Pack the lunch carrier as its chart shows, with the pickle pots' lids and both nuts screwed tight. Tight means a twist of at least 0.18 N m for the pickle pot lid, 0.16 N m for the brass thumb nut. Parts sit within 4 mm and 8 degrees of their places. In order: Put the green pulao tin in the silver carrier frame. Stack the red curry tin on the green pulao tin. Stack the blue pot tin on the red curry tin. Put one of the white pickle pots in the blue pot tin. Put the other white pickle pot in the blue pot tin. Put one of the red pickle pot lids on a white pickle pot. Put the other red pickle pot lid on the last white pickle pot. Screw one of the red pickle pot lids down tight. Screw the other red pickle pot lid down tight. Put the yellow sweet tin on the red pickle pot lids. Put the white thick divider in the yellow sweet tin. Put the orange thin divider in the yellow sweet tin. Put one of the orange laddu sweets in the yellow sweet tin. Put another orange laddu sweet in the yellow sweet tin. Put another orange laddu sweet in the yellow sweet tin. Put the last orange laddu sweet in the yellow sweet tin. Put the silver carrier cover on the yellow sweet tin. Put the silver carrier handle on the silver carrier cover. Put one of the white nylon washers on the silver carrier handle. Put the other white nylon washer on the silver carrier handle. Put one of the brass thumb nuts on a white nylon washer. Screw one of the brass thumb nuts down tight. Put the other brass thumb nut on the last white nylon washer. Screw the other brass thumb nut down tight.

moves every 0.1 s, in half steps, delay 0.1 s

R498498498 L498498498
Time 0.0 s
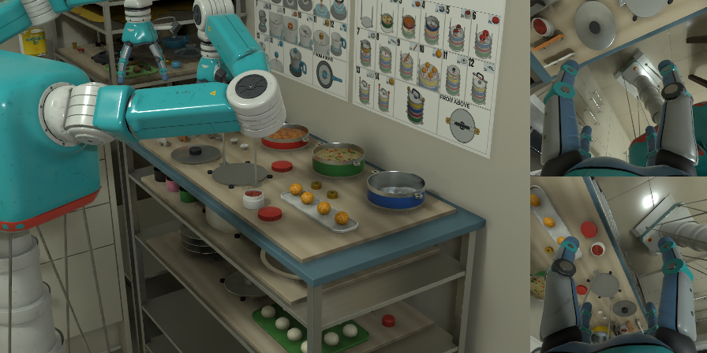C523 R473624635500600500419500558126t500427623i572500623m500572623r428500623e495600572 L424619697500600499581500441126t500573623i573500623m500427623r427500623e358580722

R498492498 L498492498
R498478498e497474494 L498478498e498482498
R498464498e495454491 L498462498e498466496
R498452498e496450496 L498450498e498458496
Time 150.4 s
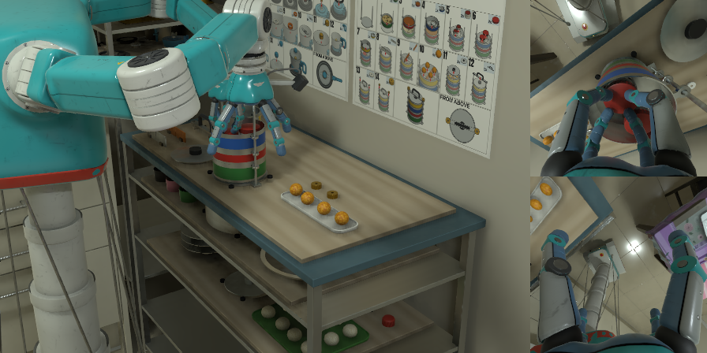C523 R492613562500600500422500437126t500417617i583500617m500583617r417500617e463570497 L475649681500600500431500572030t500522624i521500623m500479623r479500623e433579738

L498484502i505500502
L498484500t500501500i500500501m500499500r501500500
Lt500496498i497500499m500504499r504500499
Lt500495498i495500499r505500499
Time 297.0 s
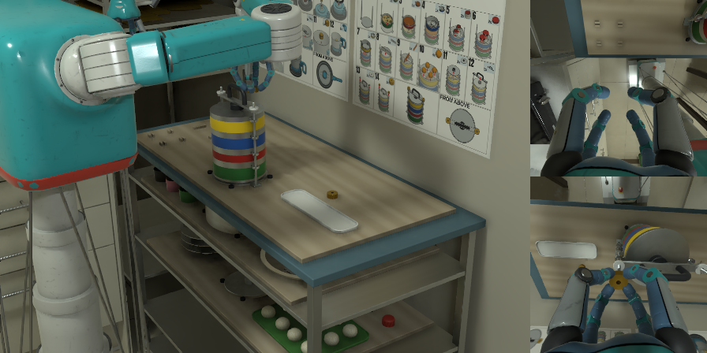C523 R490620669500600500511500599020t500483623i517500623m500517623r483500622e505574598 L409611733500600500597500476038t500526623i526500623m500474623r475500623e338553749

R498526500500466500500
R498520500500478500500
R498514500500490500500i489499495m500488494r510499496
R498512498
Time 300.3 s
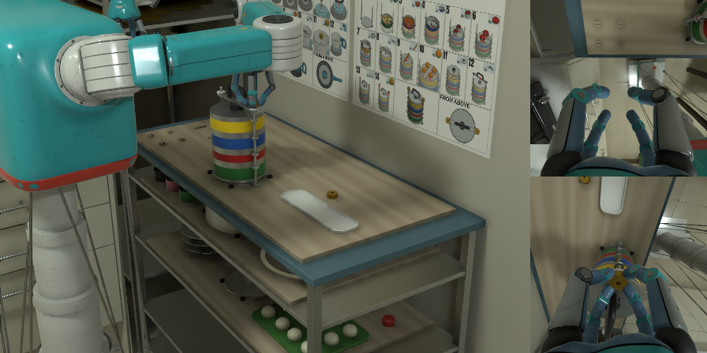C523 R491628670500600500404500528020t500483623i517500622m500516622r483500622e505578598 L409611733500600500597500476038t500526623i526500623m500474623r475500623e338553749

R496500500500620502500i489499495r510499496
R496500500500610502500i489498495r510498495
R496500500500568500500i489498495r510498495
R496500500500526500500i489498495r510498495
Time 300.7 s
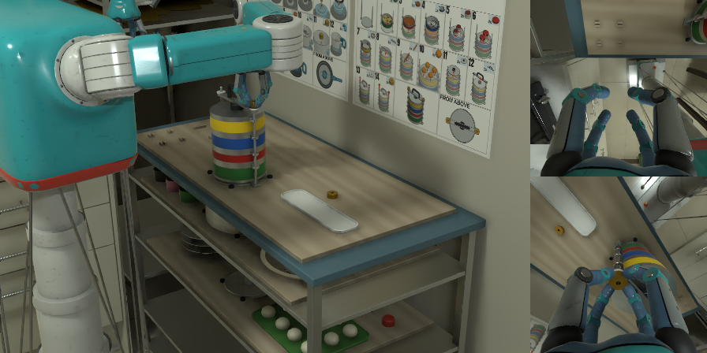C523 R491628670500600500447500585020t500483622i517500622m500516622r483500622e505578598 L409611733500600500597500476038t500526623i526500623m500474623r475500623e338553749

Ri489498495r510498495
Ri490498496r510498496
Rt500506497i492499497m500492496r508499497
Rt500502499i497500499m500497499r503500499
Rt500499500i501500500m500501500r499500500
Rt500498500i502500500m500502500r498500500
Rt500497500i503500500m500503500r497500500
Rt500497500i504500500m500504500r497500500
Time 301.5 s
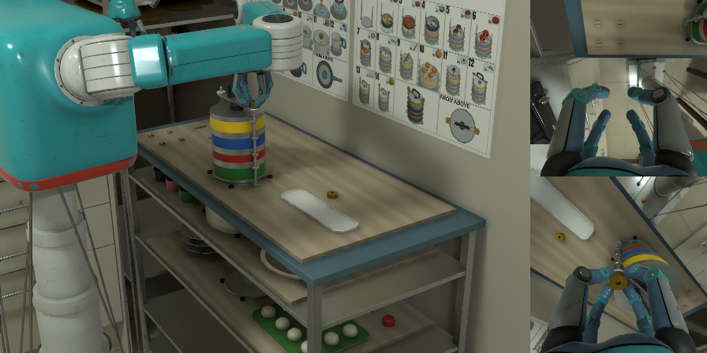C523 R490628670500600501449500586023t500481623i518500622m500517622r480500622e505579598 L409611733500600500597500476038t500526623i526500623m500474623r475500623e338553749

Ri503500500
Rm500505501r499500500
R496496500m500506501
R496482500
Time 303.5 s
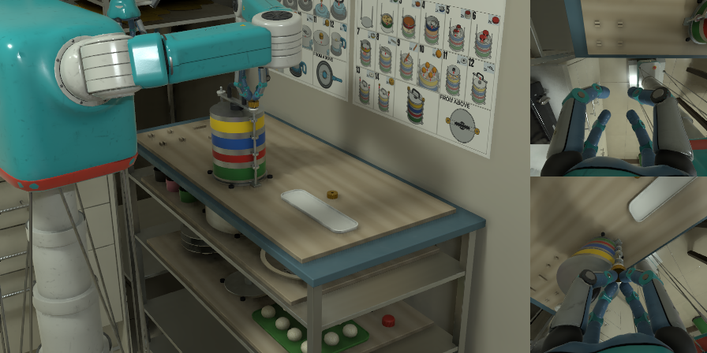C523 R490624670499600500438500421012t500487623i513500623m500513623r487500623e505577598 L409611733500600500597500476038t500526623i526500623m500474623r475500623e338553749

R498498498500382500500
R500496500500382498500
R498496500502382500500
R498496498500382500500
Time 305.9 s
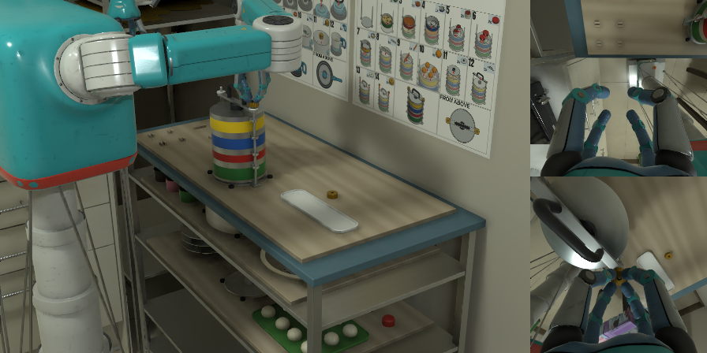C523 R490625670500600500540500408014t500486623i514500623m500513622r487500622e505579598 L409611733500600500597500476038t500526623i526500623m500474623r475500623e338553749

R496510498500620500500e502504498
R496510498498622500500m500503502r497500502 Le500502498
R496510498498622502500
R496510498500622500500r496500502
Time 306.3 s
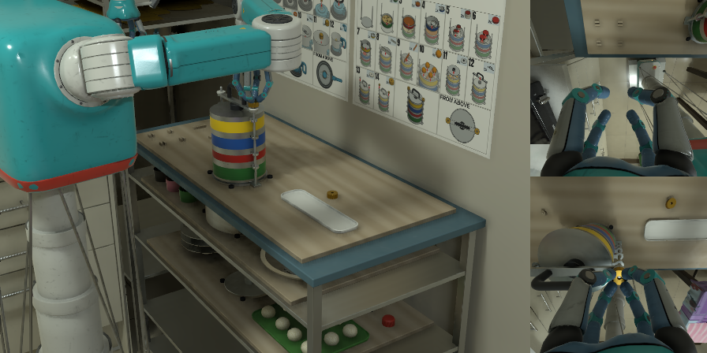C523 R490625670500600500453500412012t500486623i515500624m500512622r488500622e505578598 L409611733500600500597500476038t500526623i526500623m500474623r475500623e338553749

R496510498500620500500m500505502r495500502
R496510498500620502500m500505503
R496510498498620502500m500506503r494500503
R496508498498620502500m500507503
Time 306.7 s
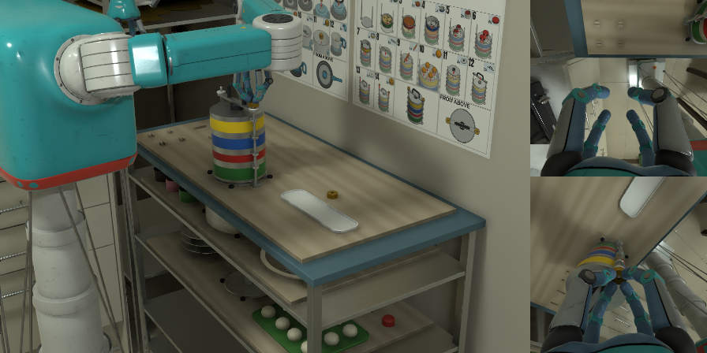C523 R491625670500600501402500481012t500486623i515500623m500512622r488500622e505578598 L409611733500600500597500476038t500526623i526500623m500474623r475500623e338553749

R496510498498620500500i499500499r494500503e500512500
R496510498498620500500m500508503r493500503e500512498
R496510498498620502500t500500499e500508498 L500496500
R498510498498614502500m500509503e500506498
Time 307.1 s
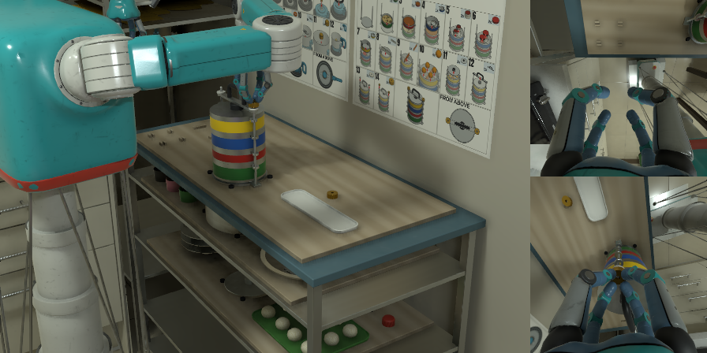C523 R490625670500600501424499565016t500486623i514500623m500516624r487500623e505579598 L409611733500600500597500476038t500526623i526500623m500474623r475500623e338553749

R498510498498572502500m500501500r493500503e500508498
R498508496498528500500i500500501m500497498e500508500
Rm500495498
R498508496498502502500t500500501r493500504
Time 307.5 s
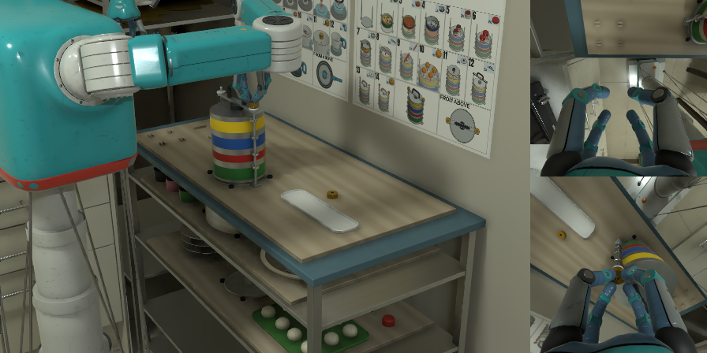C523 R490625670501600501448499585017t500486623i514500623m500516624r486500622e505579598 L409611733500600500597500476038t500526623i526500623m500474623r475500623e338553749

Rt500502499i496500498m500494498r501500500
R500500498t500506497i491500495m500490495r508500496
R498492498498494502500t500499500i501500500m500500501r499500501
R498490498500452500500m500503501
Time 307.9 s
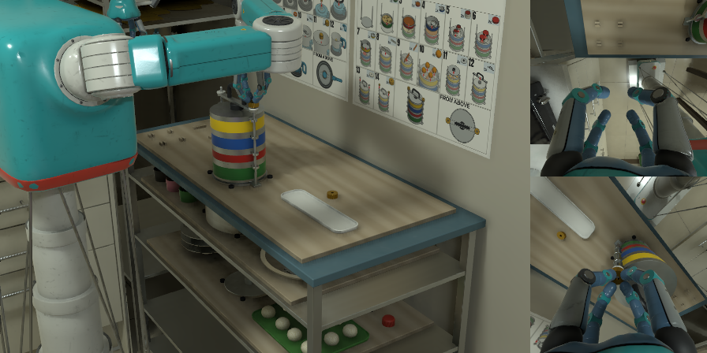C523 R490625670500600500446500584008t500487622i512500622m500509621r489500621e505579598 L409611733500600500597500476038t500526623i526500623m500474623r475500623e338553749

R500492498500406500500r496500502
R498496498500386500500t500499501
R498496500500382500500
R498496500500382500500
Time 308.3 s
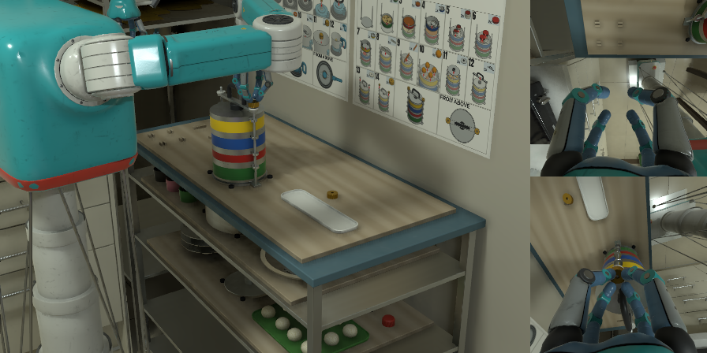C523 R490624670500600500402500521015t500485623i514500623m500514623r486500623e505579598 L409611733500600500597500476038t500526623i526500623m500474623r475500623e338553748

R498496498500382500500
R498496498500382500500
R500496498502380500500
R498496500502380500500
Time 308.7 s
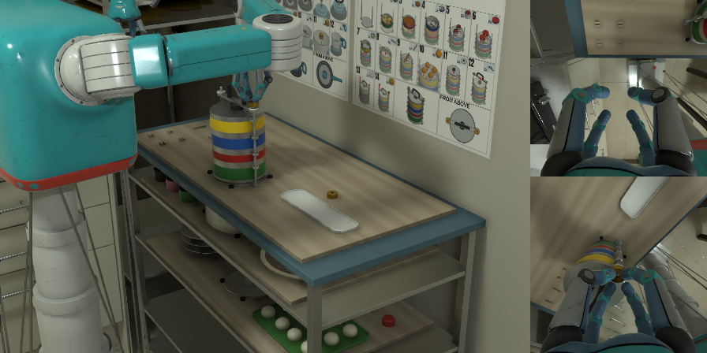C523 R490624670499600500423499437016t500485623i514500623m500514623r486500623e505578598 L409611733500600500597500476038t500526623i526500623m500474623r475500623e338553749

R498496500500380500500
R498496500500382498500
R498496498502384500500
R500496498500380500500
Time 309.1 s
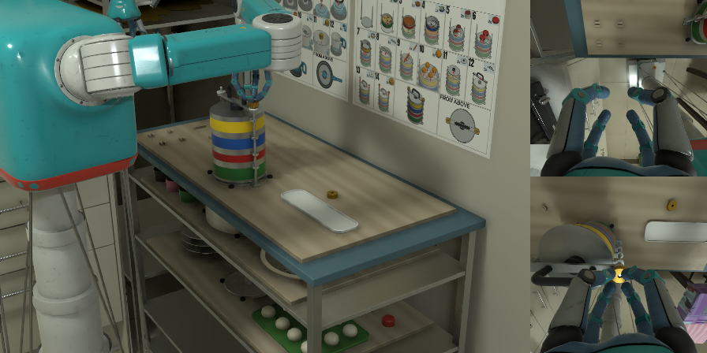C523 R490624670500600500502500400016t500485623i514500623m500514623r486500623e505578598 L409611734500600500597500476038t500526623i526500623m500474623r475500623e338553749

R500498498500382500500
R498498500500382500500
R498496498500382500500
R498496498502380500500
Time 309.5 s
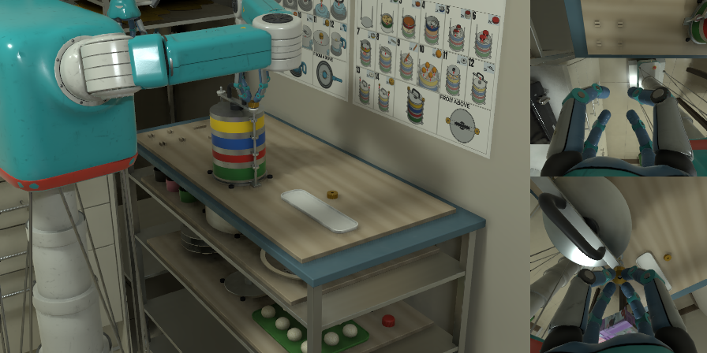C523 R490624670500600500580500440016t500485623i514500623m500514623r486500623e505578598 L409611734500600500597500476038t500526623i526500623m500474623r475500623e338553749

R498496500502382500500
R498496500500382500500
R498496500500382500500
R498496498500382500500
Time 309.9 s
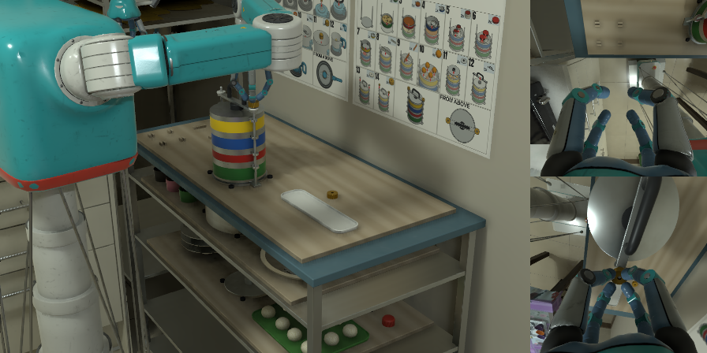C523 R490624670500600500597500525016t500485623i514500623m500514623r486500623e505578598 L409611734500600500597500476038t500526623i526500623m500474623r475500623e338553749

R500498498500390500500
R500506498500430500500
R498512500500484500500
R498510500500546500500
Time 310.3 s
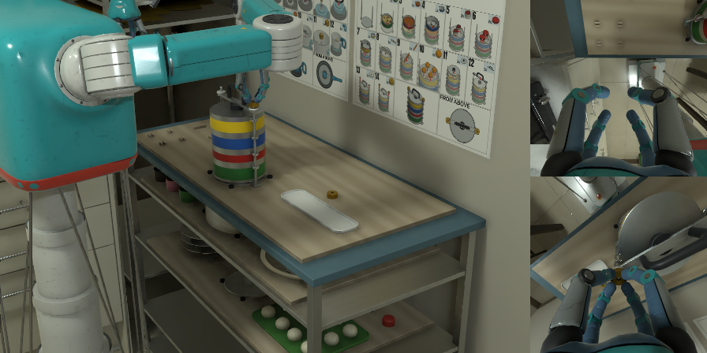C523 R490625670500600500573500569015t500485623i514500623m500514622r486500622e505579598 L409611733500600500597500476038t500526623i526500623m500474623r475500623e338553749

R496508500500594500500m500500501
R496508498500616502500r500500501
R496508498500622502500e500514500
R496508498500620502500
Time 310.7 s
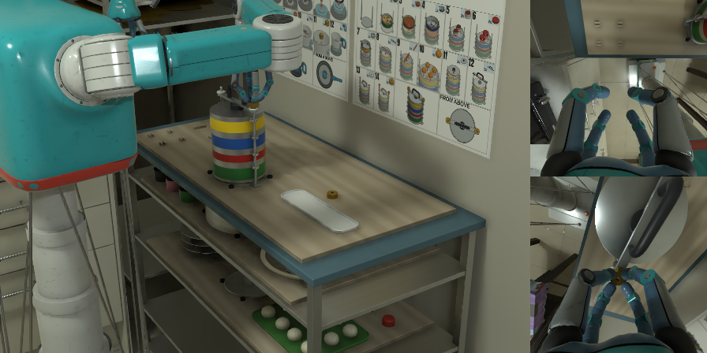C523 R490625670500600501600500498015t500485623i514500623m500514623r486500622e505579598 L409611733500600500597500476038t500526623i526500623m500474623r475500623e338553749

R496510498500622502500r500500501
R496510498498622502500
R496510498498620502500r499500502
R496510498500622502500m500501502
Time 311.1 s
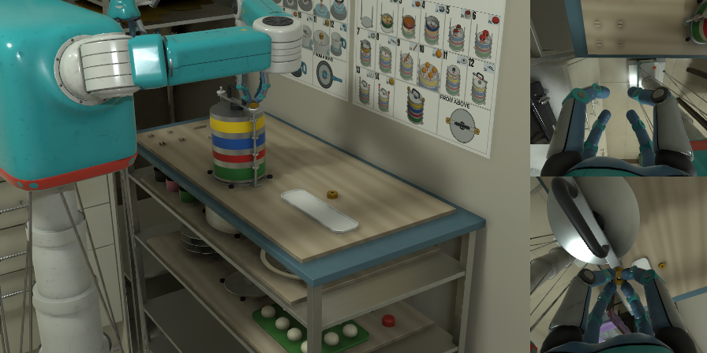C523 R490625670500600500560500420015t500485623i515500623m500514623r487500623e505580598 L409611733500600500597500476038t500526623i526500623m500474623r475500623e338553749

R496510498500620500500
R496510498500620500500i499500500r497500502
R496510498500622502500
R496510498500620502500m500503502r496500502
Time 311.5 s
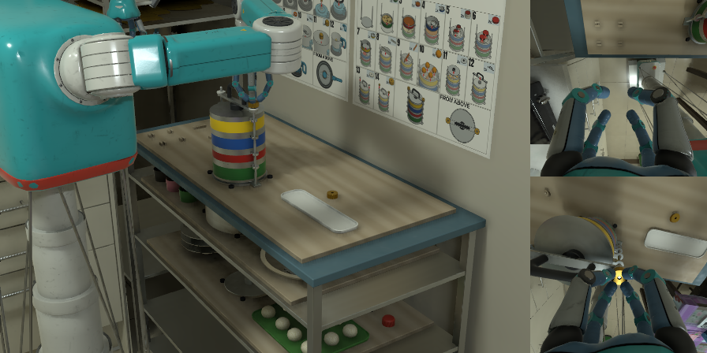C523 R490625670500600501474501403013t500485623i515500624m500512623r488500623e505580598 L409611733500600500597500476038t500526623i526500623m500474623r475500623e338553749

R496510498498620500500
R496510498498622500500m500504502r495500502
R496510498500620500500i498500499m500505502
R498510498500620500500m500506502
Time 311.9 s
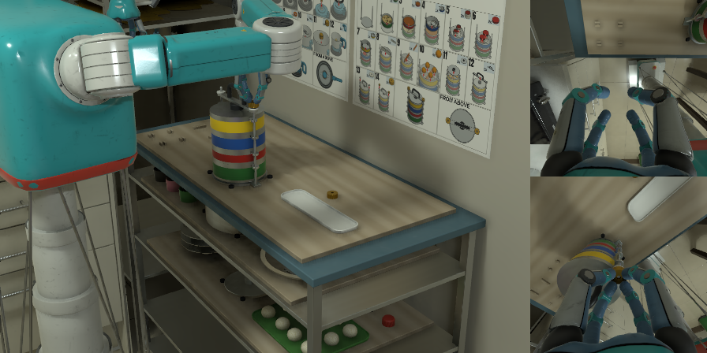C523 R490625670500600501408501460012t500485623i515500624m500511622r488500623e505580598 L409611733500600500597500476038t500526623i526500623m500474623r475500623e338553749

R498510500498620502500m500507502r494500502
R498510500498620502500m500508503
R498510498498622502500t500501500m500508503r494500503
R498508498498622500500m500508503r494500503
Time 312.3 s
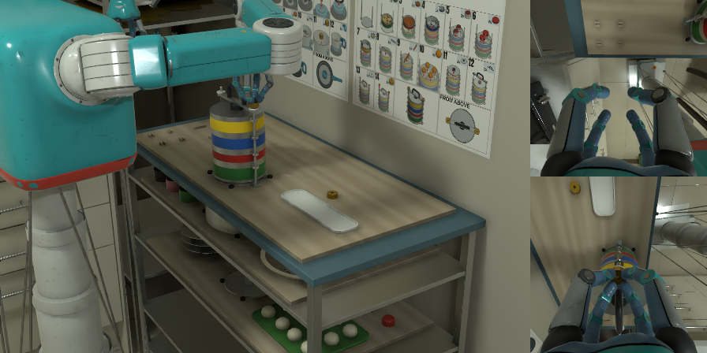C523 R490625670500600501412499547013t500485623i514500623m500512622r487500622e505580598 L409611733500600500597500476038t500526623i526500623m500474623r475500623e338553749

R496508498498612500500m500509503r493500503
R496510498498572502500
R498510498500526502500i501500500m500501500
Ri501500500m500496499
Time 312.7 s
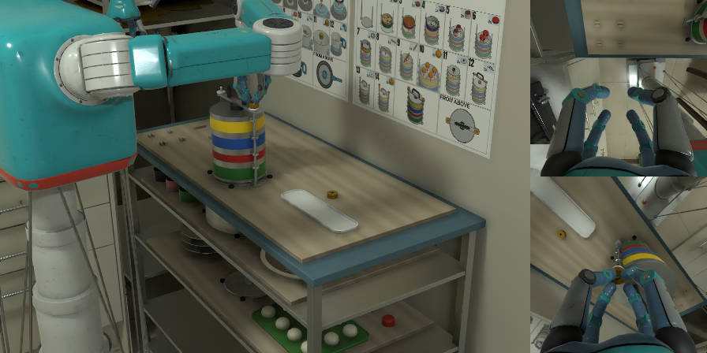C523 R490625670500600501448499585020t500486623i514500623m500519625r486500622e505581598 L409611733500600500597500476038t500526623i526500623m500474623r475500623e338553749

hold
R498508498498502502500m500496499r493500504
R498500498t500500499
R498492498498494502500
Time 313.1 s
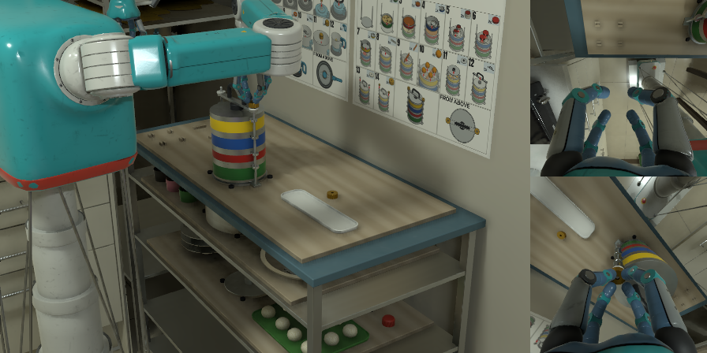C523 R490625670500600500448500585015t500486623i514500623m500515624r486500623e505580598 L409611733500600500597500476038t500526623i526500623m500474623r475500623e338553749

R498492498500452500500
R498494498500406500500t500499501r498500501
R498496498500386500500r504500498
R498496500500382500500r505500497
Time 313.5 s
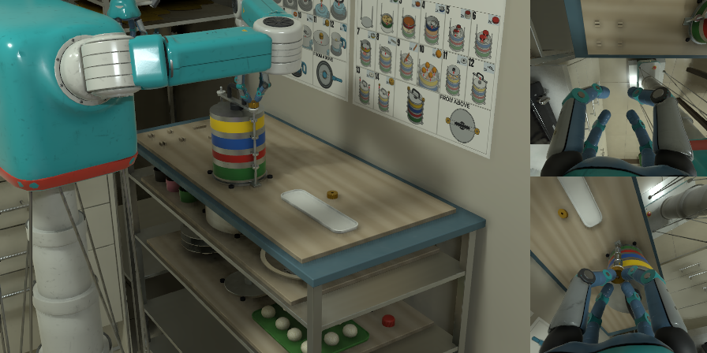C523 R490625669500600500409500542015t500486623i514500623m500515623r481500626e505580598 L409611733500600500597500476038t500526623i526500623m500474623r475500623e338553749

R498496500500382500500
R498496500500382500500r503500499
R498496500502382500500
R498496498502382500500r501500500
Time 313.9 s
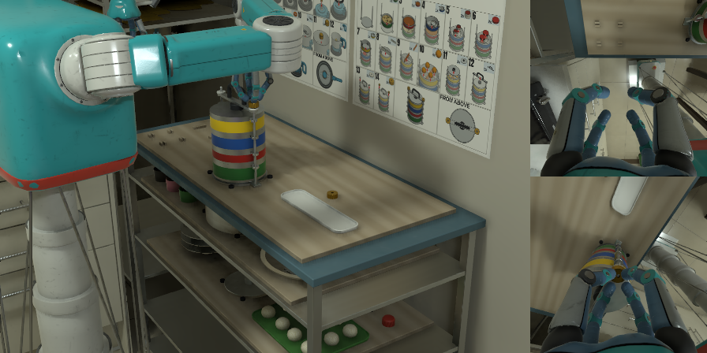C523 R490624670500600500410500456016t500485624i514500623m500515623r485500623e505579598 L409611733500600500597500476038t500526623i526500623m500474623r475500623e338553749

R500496498500380500500e500508498
R500498498500382500500
R498498500500380500500
R498496498500382500500
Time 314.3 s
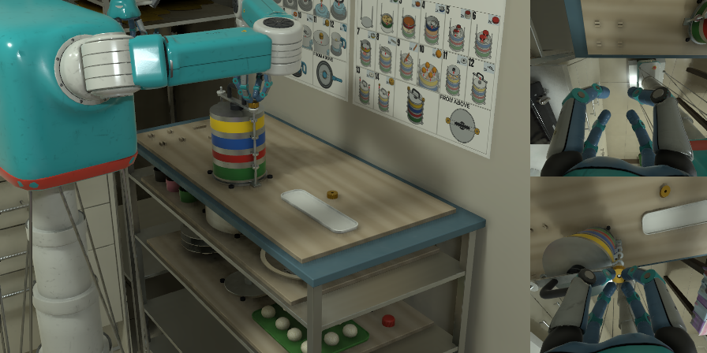C523 R490625670500600500479500402016t500485624i514500623m500515623r486500623e505580598 L409611734500600500597500476038t500526623i526500623m500474623r475500623e338553749

R498496500500382500500
R498496500502380500500
R498496500502382500500
R500496498500382500500
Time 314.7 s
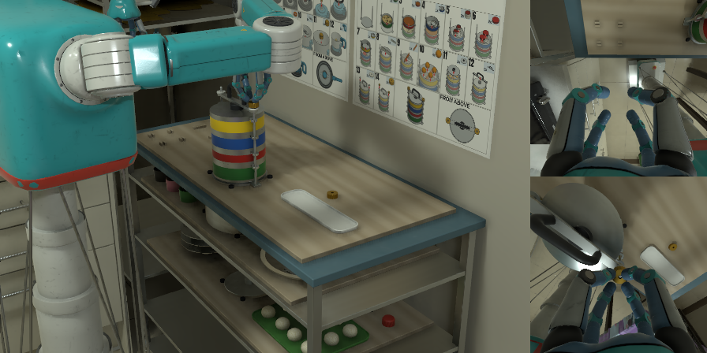C523 R490625670500600500564500423016t500485624i514500623m500515623r486500623e505580598 L409611733500600500597500476038t500526623i526500623m500474623r475500623e338553749

R498496498500382500500
R498496498500382500500
R498496498500384500500
R500496500502380500500
